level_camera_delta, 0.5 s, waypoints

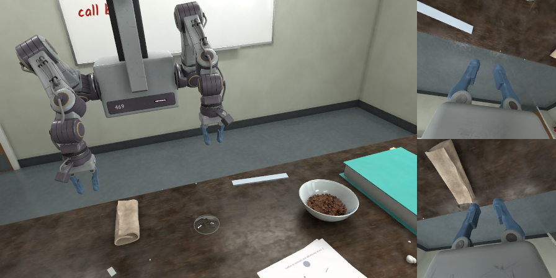R -370 468 603, 1 100 0, -97 1 -26, 24. L -9 417 752, 0 100 0, -96 0 -27, 24. Base. Camera 601, -3 48 87, 100 6 0

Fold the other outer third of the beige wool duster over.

R444450543500499501500 L500500500 B500500500
